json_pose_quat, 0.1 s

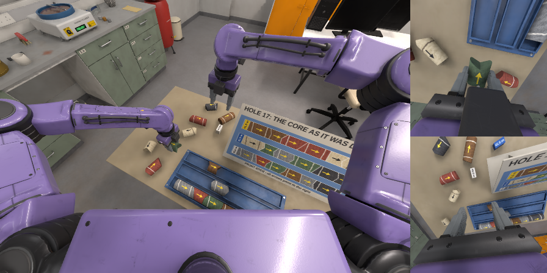R 504 -61 308, 0 0 -100, -49 -87 0, 58. L 426 157 108, 1 0 -100, -90 43 -1, 45. Base. Head 0 59. Camera 118 1 697, 52 0 -86, 0 -100 0
{"right": {"position": [0.504, -0.061, 0.308], "rotation": [0.002, -0.968, 0.252, -0.002], "gripper": 0.058}, "left": {"position": [0.426, 0.157, 0.108], "rotation": [0.005, -0.533, 0.846, -0.001], "gripper": 0.045}, "base": [0.000, 0.000, 0.000], "head": [0.002, 1.029]}

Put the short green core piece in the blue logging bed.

{"right": {"position": [0.542, -0.133, 0.327], "rotation": [-0.001, -0.886, 0.464, -0.003]}, "left": {"position": [0.391, 0.120, 0.108], "rotation": [-0.001, -0.529, 0.849, -0.002], "gripper": 0.034}}
